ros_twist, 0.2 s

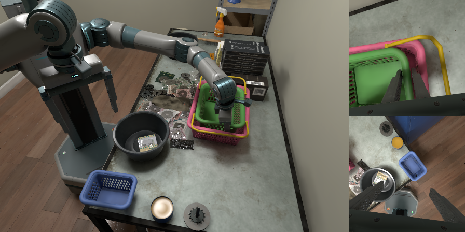R 657 3 407, 0 0 -100, 0 -100 0, 128. L 731 526 100, 4 26 -96, 69 -71 -17, 26. Camera 1129 -37 834, -58 39 -71, 56 83 0

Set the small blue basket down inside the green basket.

right_twist: {linear: {x: -0.016, y: -0.034, z: 0.000}, angular: {x: 0.00, y: 0.00, z: 0.00}}
right_gripper: {position: 0.128}
left_twist: {linear: {x: -0.001, y: -0.011, z: 0.036}, angular: {x: 0.00, y: 0.00, z: 0.00}}
left_gripper: {position: 0.033}
